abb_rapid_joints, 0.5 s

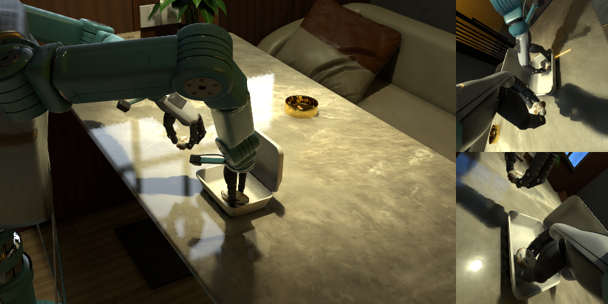R joints -58 142 23 101 52 3 47, 516 -227 29, 0 0 -100, 64 77 0, 34, tips 14 14 124, 21 63 125, 4 63 125. L joints 77 9 -84 106 32 -80 40, 470 -76 101, 20 17 -97, -65 76 0, 24, tips 14 -17 125, 21 -55 125, 4 -56 125. Torso joints 230. Camera -55 -1133 766, 45 74 -50, 86 -50 3
T_ROB_R: MoveAbsJ [-58.2,141.8,22.8,101.2,52.0,2.9,47.0], vmax, fine, tool0;
T_ROB_R: g_MoveTo 34.2;
T_ROB_R: Set_thumb [14.1,13.9,124.1];
T_ROB_R: Set_index [20.9,62.7,125.5];
T_ROB_R: Set_middle [3.8,63.5,125.1];
T_ROB_L: MoveAbsJ [76.8,8.9,-83.8,105.5,31.9,-79.8,39.7], vmax, fine, tool0;
T_ROB_L: g_MoveTo 24.0;
T_ROB_L: Set_thumb [13.9,-16.5,124.5];
T_ROB_L: Set_index [21.2,-55.4,125.4];
T_ROB_L: Set_middle [4.5,-55.7,125.1];
Set_torso [230.1];

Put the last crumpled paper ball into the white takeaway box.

T_ROB_R: MoveAbsJ [-36.2,145.9,12.5,112.9,58.3,1.6,56.4], vmax, fine, tool0;
T_ROB_R: g_MoveTo 62.8;
T_ROB_R: Set_thumb [14.7,6.5,124.2];
T_ROB_R: Set_index [20.9,83.8,125.4];
T_ROB_R: Set_middle [3.8,83.5,125.2];
T_ROB_L: MoveAbsJ [77.0,7.0,-83.6,102.4,32.2,-78.9,38.8], vmax, fine, tool0;
T_ROB_L: g_MoveTo 9.4;
T_ROB_L: Set_thumb [14.9,-26.5,123.5];
T_ROB_L: Set_index [21.2,-50.6,123.6];
T_ROB_L: Set_middle [3.9,-52.4,123.0];
